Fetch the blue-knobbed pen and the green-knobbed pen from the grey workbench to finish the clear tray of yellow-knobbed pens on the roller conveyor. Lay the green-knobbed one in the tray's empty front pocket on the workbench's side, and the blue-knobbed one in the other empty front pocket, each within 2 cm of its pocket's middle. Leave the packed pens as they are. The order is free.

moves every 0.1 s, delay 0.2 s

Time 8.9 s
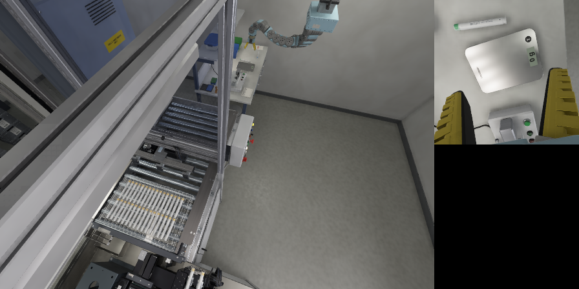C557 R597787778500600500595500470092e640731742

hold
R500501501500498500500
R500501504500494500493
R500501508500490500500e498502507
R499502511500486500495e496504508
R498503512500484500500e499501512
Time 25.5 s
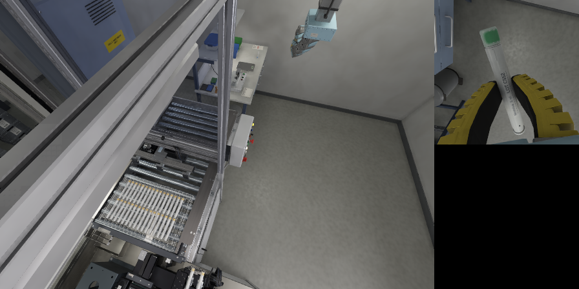C557 R741811807500600500599500515016e734751753

B458500500
B455500500
B452500500
B450500500
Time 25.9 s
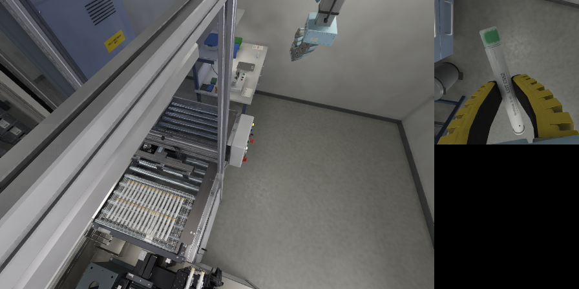C557 R736810790500600500599500515016e728751737

B448500500
B445500500
B442500500
B440500499
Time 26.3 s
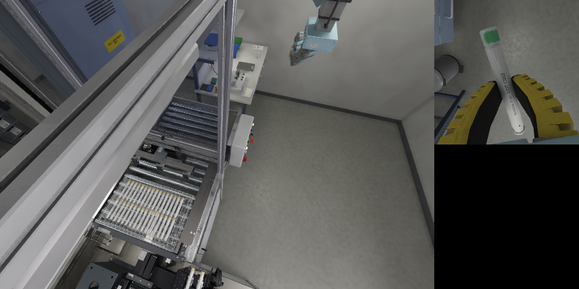C557 R729810769500600500599500515016e722751716

B439500499
B437500500
B435500500
B433500500
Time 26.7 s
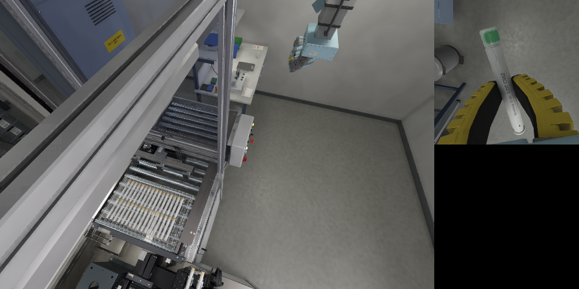C557 R721811743500600500599500515016e714751691

B431500500
B430500500
B429500500
B428500500
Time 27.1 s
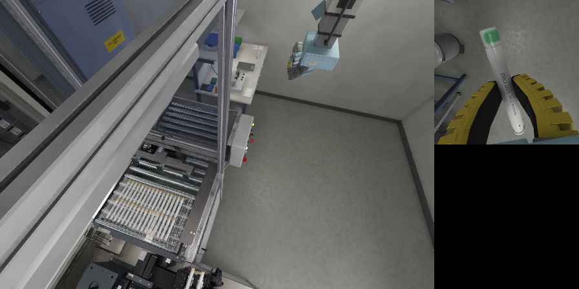C557 R711811711500600500599500515016e703751655

B427500500
B426500500
B426500500
B425500500
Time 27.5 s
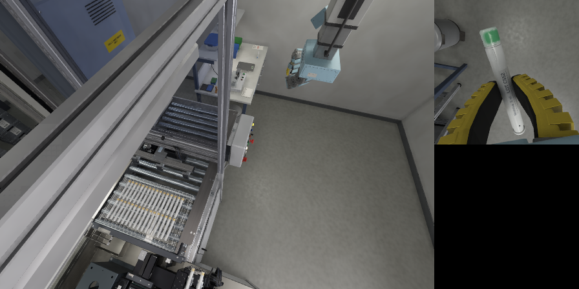C557 R701810681500600500599500515016e693751625

B425500500
B424500500
B424500500
B424500499
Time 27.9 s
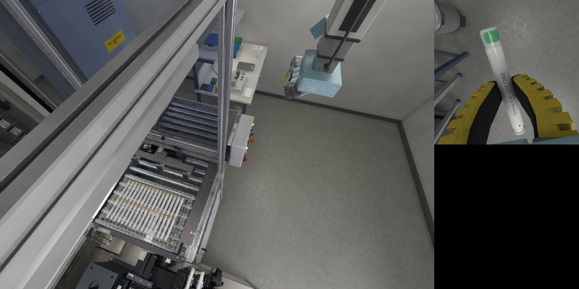C557 R692811653500600500599500515016e685751601

B424500499
B425500500
B425500500
B426500500
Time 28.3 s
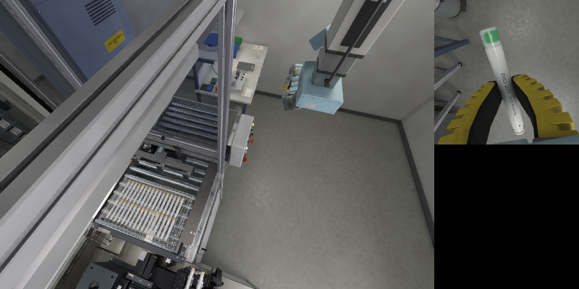C557 R681811617500600500599500515016e673751561

B427500500
B428499500
B428499500
B430500500
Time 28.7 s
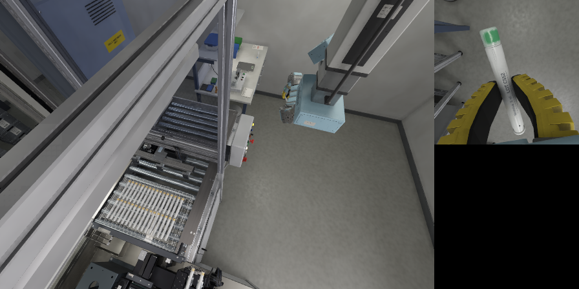C557 R672810590500600500599500515016e665751538

B431500500
B433500500
B434500500
B436500500
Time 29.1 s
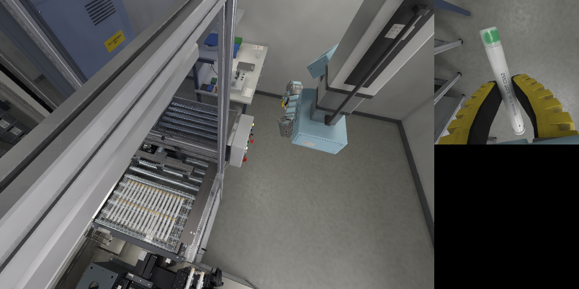C557 R663811561500600500599500515016e656751508

B438500500
B440500500
B442500500
B444500500
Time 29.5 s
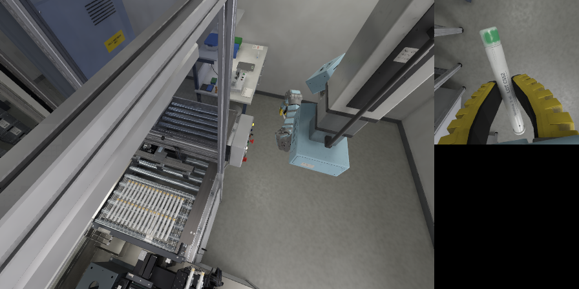C557 R655811534500600500599500515016e648751481

B447500500
B449500499
B451500499
B454499500
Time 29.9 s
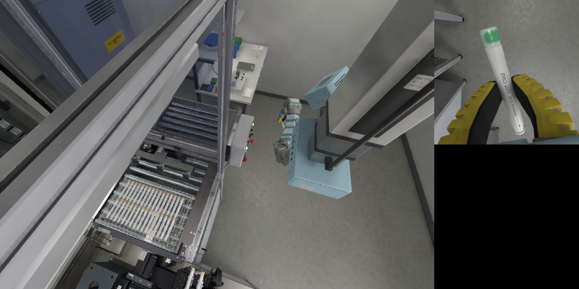C557 R647811511500600500599500515016e640751458

B457499500
B460500500
B463500500
B466500500
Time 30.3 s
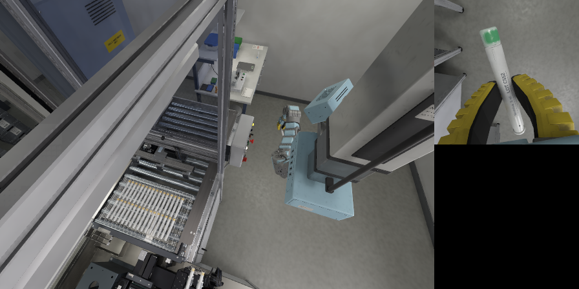C557 R642811492500600500599500515016e634751438

B468500500
B471500500
B475500500
B478500500
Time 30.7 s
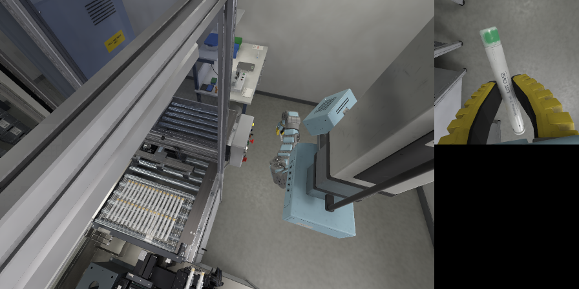C557 R637811478500600500599500515016e629751423

B481500500
B484500500
B488500500
B491500500
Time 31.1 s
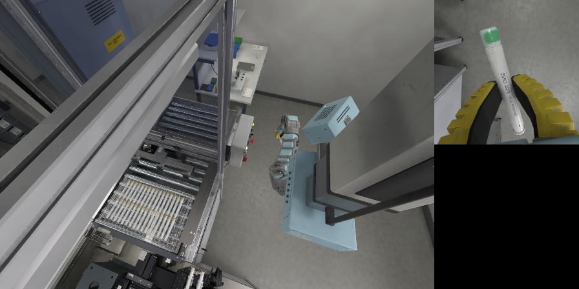C557 R634811469500600500599500515016e626751414

B495500500
B498500500
B496500500
B489500500
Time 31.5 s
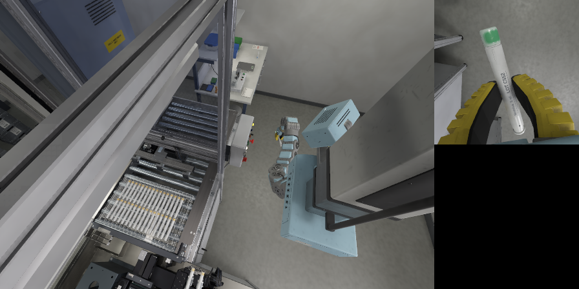C557 R633811465500600500599500515016e625751410

B480500500
B471500500
B463500499
B456500499
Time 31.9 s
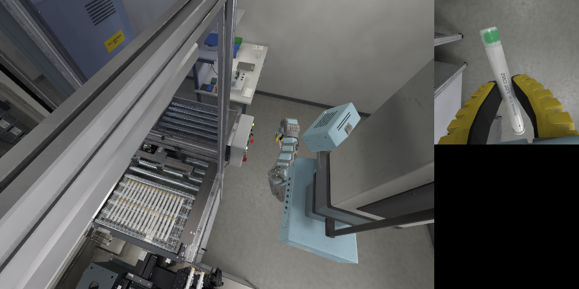C557 R631810460500600500599500515016e624751406

B450499499
B444499500
B440500500
B436500499
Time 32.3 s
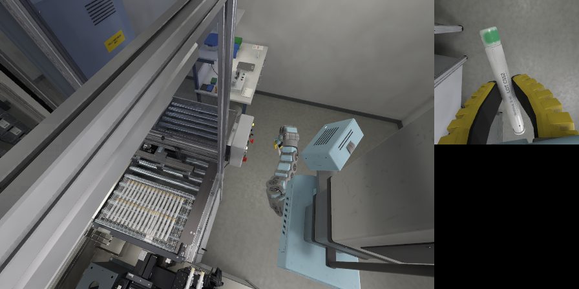C557 R626810441500600500599500515016e618751388

B433500499
B431499499
B431499499
B431500499
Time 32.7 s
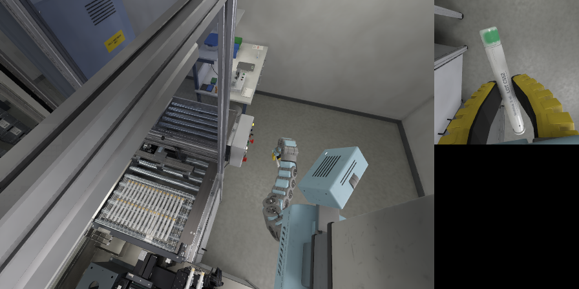C557 R617811413500600500599500515016e610751361

B432499499
B435499499
B439500499
R499500501 B443499500
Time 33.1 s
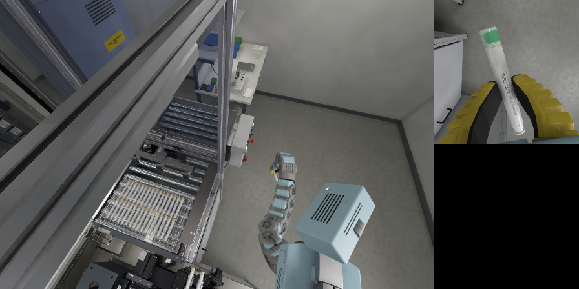C557 R608811381500600500599500514016e599751325

B448499500
B454500500
B461500499
B469499499
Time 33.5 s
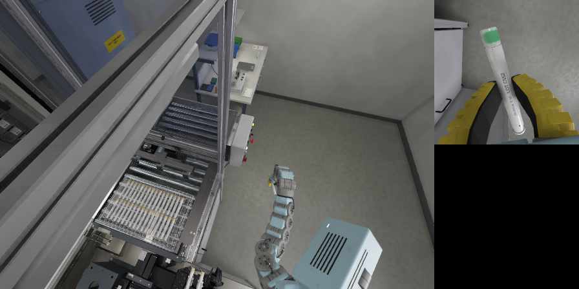C557 R601811361500600500599500514016e594751307

B477499500
B486500500
B494500500
hold
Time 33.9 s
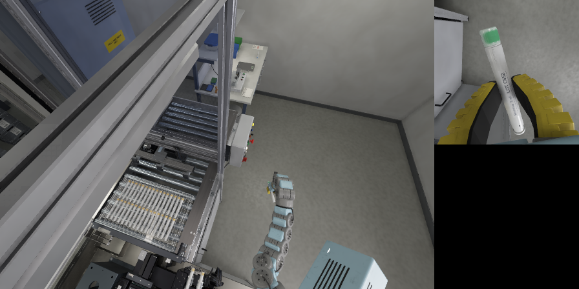C557 R598811349500600500599500514016e590751294

hold
hold
hold
R490499503500501500500
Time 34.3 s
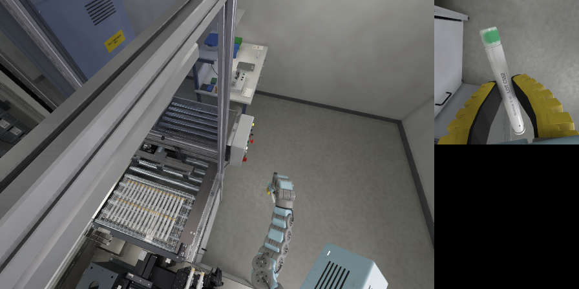C557 R598811348500600500599500514016e589751292

R478497506500502500500
R464495510500503500500
R456494512500503500500
R451494512500503500500
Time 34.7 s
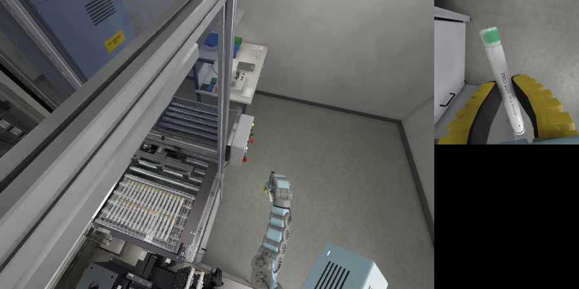C557 R589809350500600500599500511016e584750294

R451495511500504500500
R451495510500504500500
R450493509500504500500e461492509
R451493507500504500500
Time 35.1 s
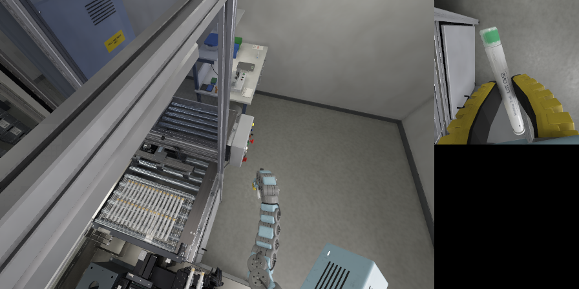C557 R567807356500600500600500506016e569749299

R451493505500504500500
R451494503500504500500
R450494501500504501500
R451494499500504500500
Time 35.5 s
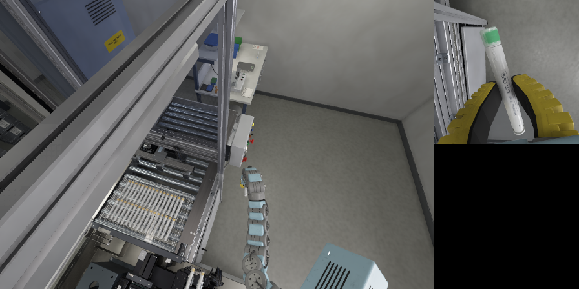C557 R548804358500600500600500500016e556747302

R451494496500504500500
R450493494500504500500
R453493494500504500500e465492495
R452493493500504501500
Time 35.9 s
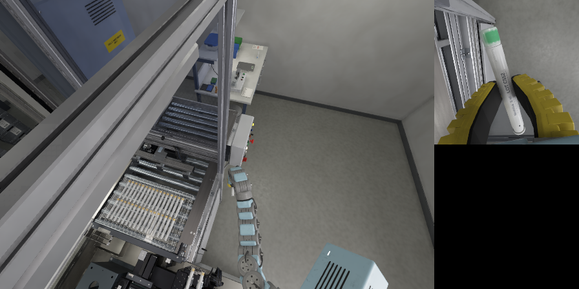C557 R526802357500600500600500494016e541745302

R451492490500503500500
R453492489500503500500
R451493488500504500500
R453493487500504500500
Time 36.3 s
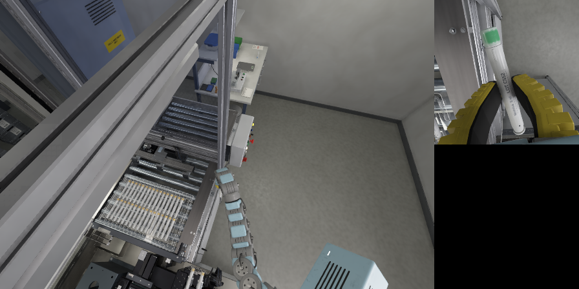C557 R505799353500600500599500488016e526742300

R453495485500504500500
R455498483500504500500e466493487
R456500482500503500500e462487483
R456500481500503500500e458479478
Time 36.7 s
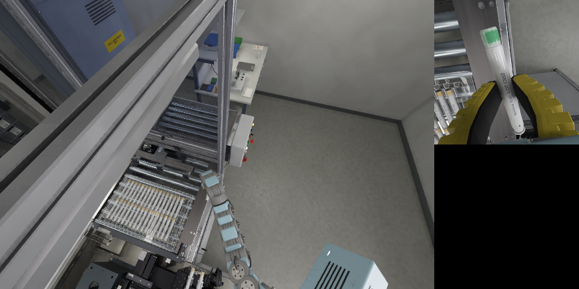C557 R485796347500600500598500482016e510739296

R456498479501504501500e461482477
R457499474501504500500
R457499473501504500500
R456499472500503500500
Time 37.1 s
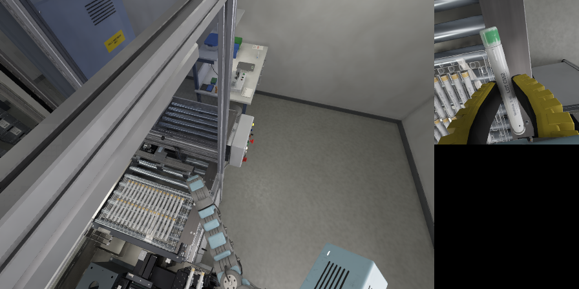C557 R466796337500600500597500476016e493732288

R460500471500503500500
R469500475500503500500e477492480
R478500480500502500500e478485482
R488500489e488488488
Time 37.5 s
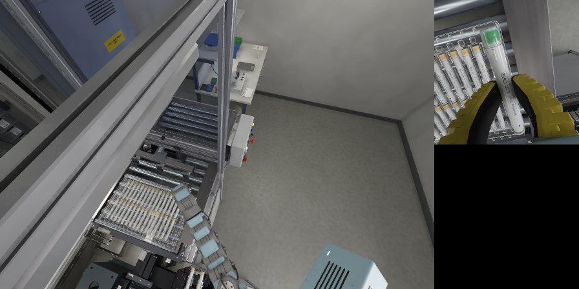C557 R448796325500600500596500471016e481731279

R496499496
hold
hold
R500501500
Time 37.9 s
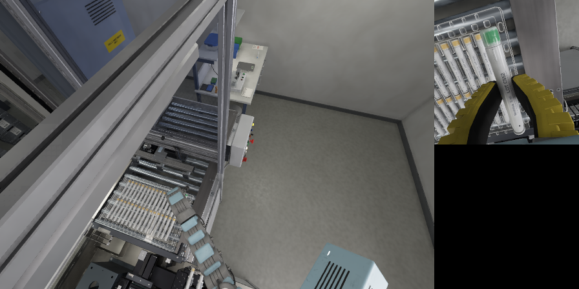C557 R443796321500600500595500470016e475727274

R500504500e500503500
R500511500e500511500
R500519500e500519500
R500525500500501500500e501524500
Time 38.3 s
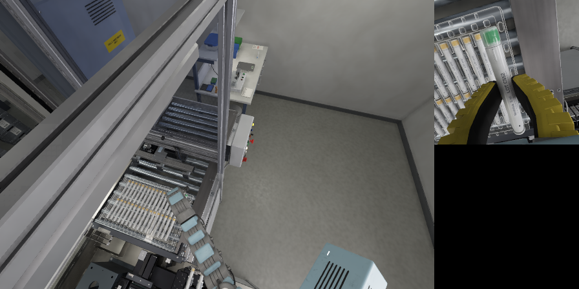C557 R443797321500600500596500470016e475727274

R500526500e501524500
R500522500e501521500
R500519500e501519500
R500515500e500516500
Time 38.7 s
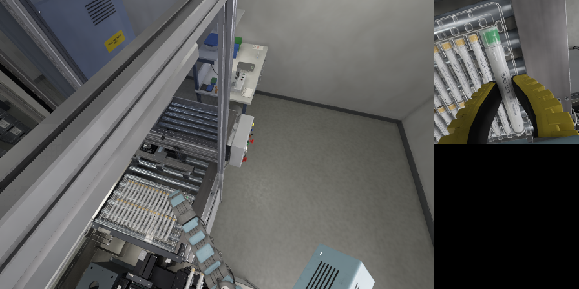C557 R443808321500600500595500470016e475737274

R501510500e500513499
R500503500
hold
hold
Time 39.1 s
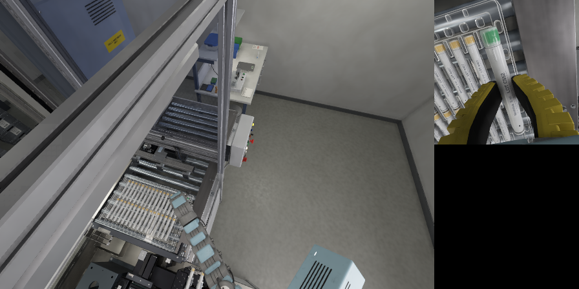C557 R443814321500600500595500470016e475744274

hold
hold
R497503501500500502500e499497500
R494507502501500503500e496493499
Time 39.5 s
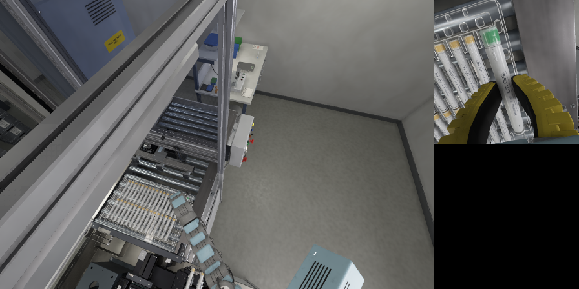C557 R443814321500600500595500470016e475744274

R492510504501499504500e498491501
R491513505502499506500e498497501
R492515504502500506500e502503500
R493517502502500505500
